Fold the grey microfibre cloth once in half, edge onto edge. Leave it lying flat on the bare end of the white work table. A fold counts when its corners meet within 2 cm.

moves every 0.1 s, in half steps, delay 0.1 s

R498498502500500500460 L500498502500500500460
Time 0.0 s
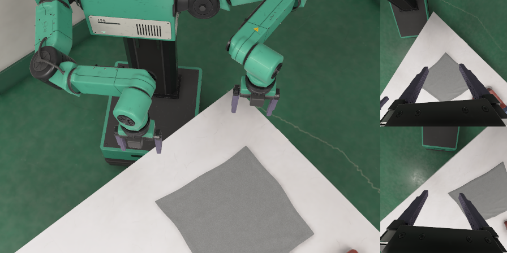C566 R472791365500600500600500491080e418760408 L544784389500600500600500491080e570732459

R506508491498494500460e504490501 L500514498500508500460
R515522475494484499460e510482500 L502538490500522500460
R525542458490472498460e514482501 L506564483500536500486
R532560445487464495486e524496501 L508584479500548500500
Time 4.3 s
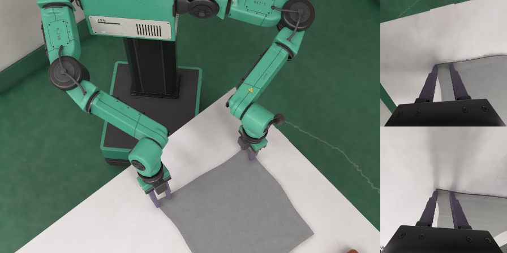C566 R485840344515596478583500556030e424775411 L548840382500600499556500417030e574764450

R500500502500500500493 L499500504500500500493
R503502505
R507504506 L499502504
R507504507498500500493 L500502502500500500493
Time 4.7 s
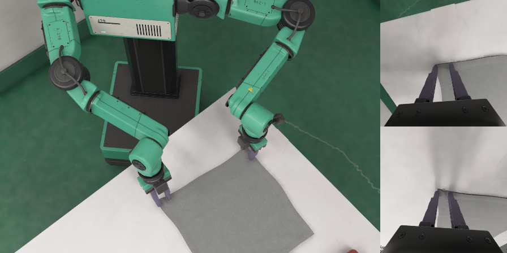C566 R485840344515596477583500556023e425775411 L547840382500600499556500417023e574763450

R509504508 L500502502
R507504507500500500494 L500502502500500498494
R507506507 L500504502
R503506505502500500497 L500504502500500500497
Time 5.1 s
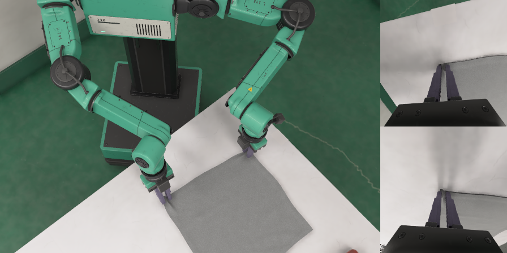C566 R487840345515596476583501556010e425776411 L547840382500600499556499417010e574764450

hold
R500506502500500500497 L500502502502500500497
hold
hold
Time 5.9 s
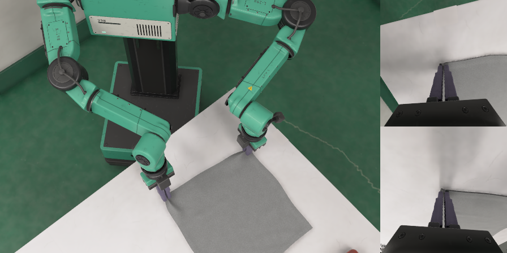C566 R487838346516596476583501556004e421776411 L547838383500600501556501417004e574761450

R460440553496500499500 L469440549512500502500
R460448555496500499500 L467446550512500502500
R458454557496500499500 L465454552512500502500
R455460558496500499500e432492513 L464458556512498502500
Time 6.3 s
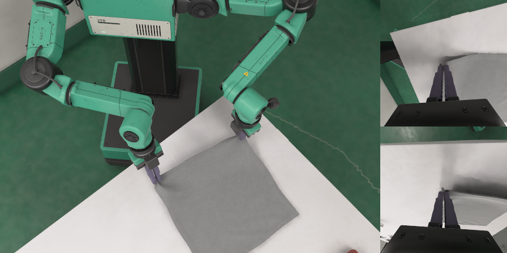C566 R479826356517594472583501556004e405775411 L541827392499600508556507417004e573746451

R454464562496500499500e436492515 L461462559514500503500
R454470562496500499500e441494518 L461466559514500503500
R460476553 L465474552512500502500
R467484542498500500500 L473484541508500502500
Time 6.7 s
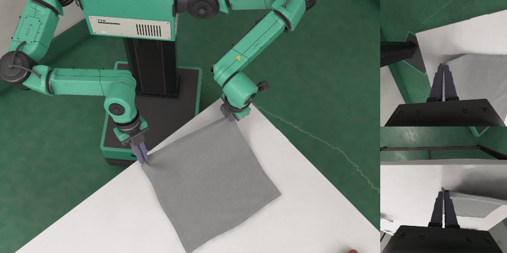C566 R470819369519593468583502556004e390774414 L533819403498599516556515419004e572739455

R481492525 L485492523
L494496509504500503500
hold
hold
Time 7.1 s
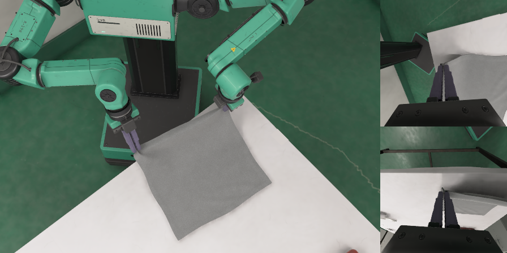C566 R466817375519593468583502556004e385774417 L529817409496598520556519419004e571737456

hold
hold
L497498504
hold
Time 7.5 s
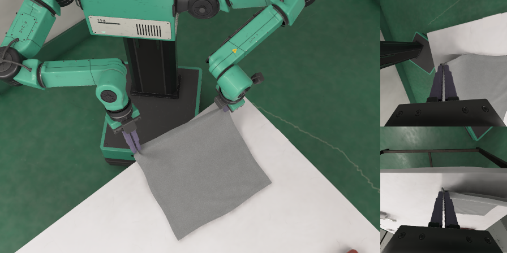C566 R466817374519593468583502556004e385774417 L529817408496598520556519419004e571737456

hold
hold
R510496484496500499500 L509496486498500500500
R522492464494500499500 L521492466494500499500
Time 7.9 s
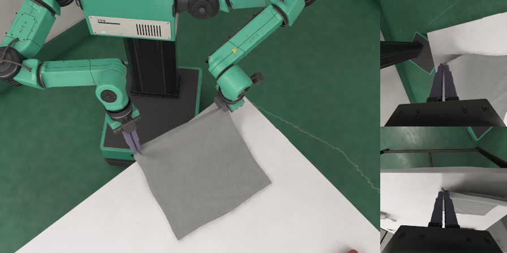C566 R466817374519593467583502556004e385774417 L529817408496598520556519419004e571737456

R534492446492500498500 L536494446492500498500
R542496435490500498500 L542496435492500498500
R545502432488500498500 L543502431491500496500
R542506433489500496500 L542508433489500496500e505552475
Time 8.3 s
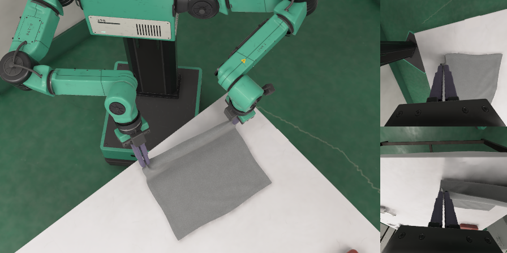C566 R474816362520591463583505555004e393773413 L537816396496599515556515419004e573743453

R540514435489500496500 L542516435489500496500e495504473
R540522435489500496500 L542524435488500498500
R540530437486500497500 L538532434488502498500
R537538438486500497500 L536538436488502498500
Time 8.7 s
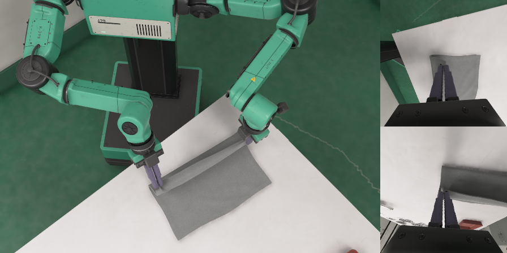C566 R483820347522588457583506555004e404774410 L546820382498600509556509418004e572746446

R531542447489500496500 L531542447488502498500
R525542458491500496500 L525542458488500498500
R518536471490500498500 L517538469490500498500
R512530480492500498500 L511530478492500498500
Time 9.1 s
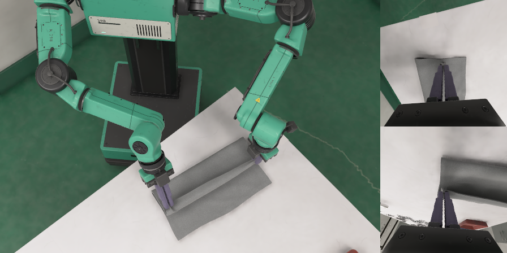C566 R490830337523584452584508554004e415777411 L553830371499600503556503417004e568742438

R506518489 L505516487
R500506498
hold
L497498504
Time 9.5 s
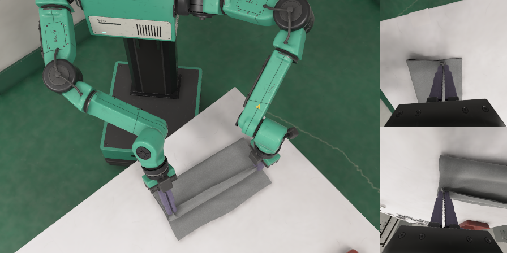C566 R492833334524583450584509554004e419778411 L554833368500600500556500417004e567742435

R498498502
R501504496 L505502495
R506508491 L509508486
R506512491 L509512486498500498500
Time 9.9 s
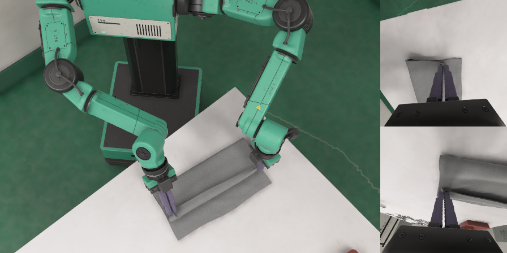C566 R492834334524583450584509554004e420779412 L555834367500600500556501417004e567742435

R501512494498502500500 L504512491
R498506500 L500506498
hold
L499498504
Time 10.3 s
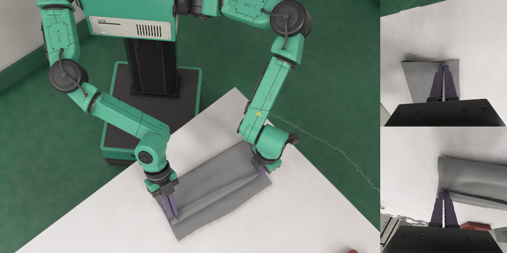C566 R493836332524583449584509553004e423779412 L556836365501600500556500417004e565742432

L500498502
R498498502500500500536 L500498502500500500536
hold
hold
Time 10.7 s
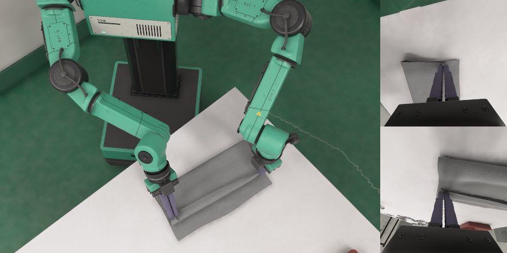C566 R493836332524583449584509554004e423779412 L556836365500600500556500417004e565742432

hold
hold
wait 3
R500496502 L500496502
R494478499 L503478505
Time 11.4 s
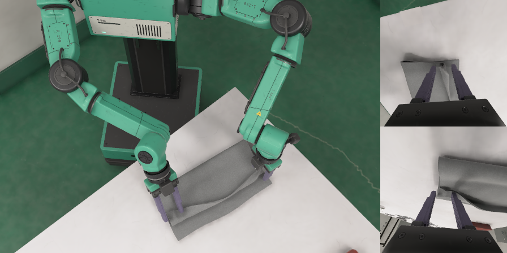C566 R493836332523583449584509553040e423779412 L556836365500600500556500417040e565742432

R489454496e488476489 L508454510
R479430494 L515430517
R469416490 L522414523
R458414487 L530412535
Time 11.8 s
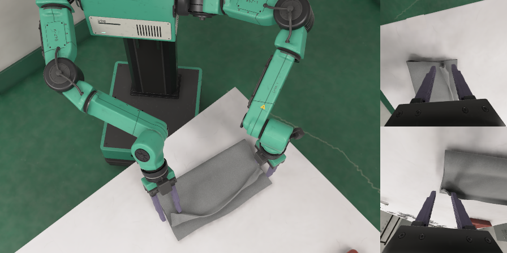C566 R491828331523583449584509553040e420775410 L558828367500600499556499417040e568742437

R451420490 L532418543
R450438494 L527436546
R454456497 L519456545e511616525
R470476498 L512478531e500592510
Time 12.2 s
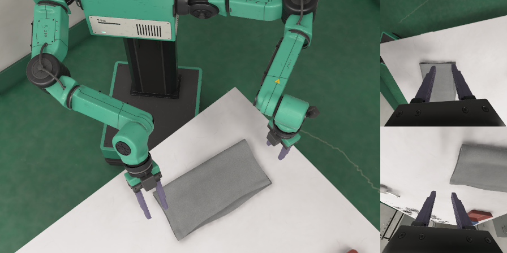C566 R481811329524583449584509553040e411769409 L564811374500600499556499417040e574753449

L507494518
hold
hold
R497498504
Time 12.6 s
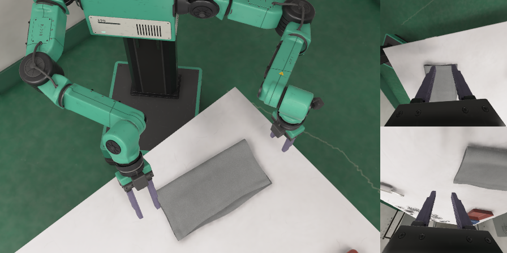C566 R478808328524583449584509553040e409768409 L566809377500600500556500417040e573765450

hold
hold
hold
hold
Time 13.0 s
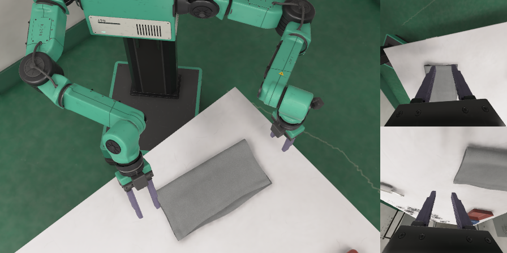C566 R477808328524583449584509553040e409768409 L566809378500600500556500417040e573765450

hold
hold
hold
hold
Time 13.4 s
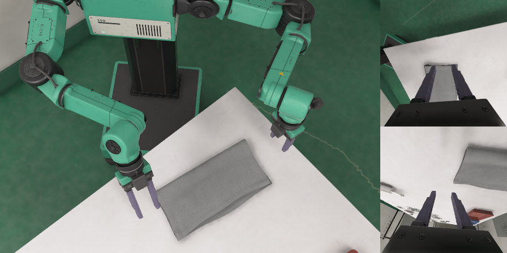C566 R477808328523583449584509553040e409768409 L566809378500600500556500417040e573765450

done
